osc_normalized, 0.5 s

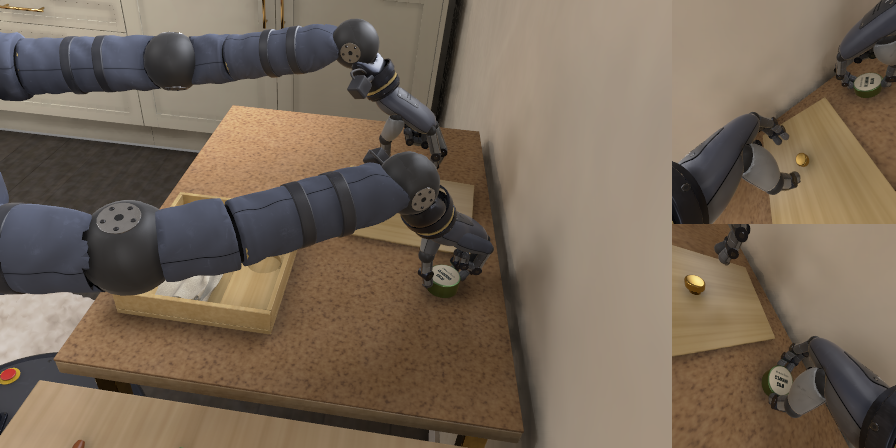R 795 -144 27, 0 0 -100, 95 32 0, 41, tips 15 18 124, 24 73 126, 6 73 125, -10 41 57, -21 40 52. L 782 62 87, 0 0 -100, -96 28 0, 52, tips 15 -14 125, 24 -81 125, 6 -81 125, -10 -41 66, -21 -39 60. Base. Camera 529 -694 557, 14 78 -61, 99 -14 5

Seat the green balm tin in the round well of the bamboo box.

[-0.004, 0.001, 0.104, 0.000, 0.000, 0.000, 0.46, 0.000, 0.000, 0.000, 0.000, 0.000, 0.000, 0.000, 0.000, 0.000, -0.004, 0.015, -0.007, -0.005, 0.014, -0.014, 0.000, 0.000, 0.000, 0.000, 0.000, 0.000, -0.08, 0.000, 0.000, 0.000, 0.000, 0.000, 0.000, 0.000, 0.000, 0.000, 0.000, 0.000, 0.000, 0.000, 0.000, 0.000, 0.000, 0.000, 0.000]
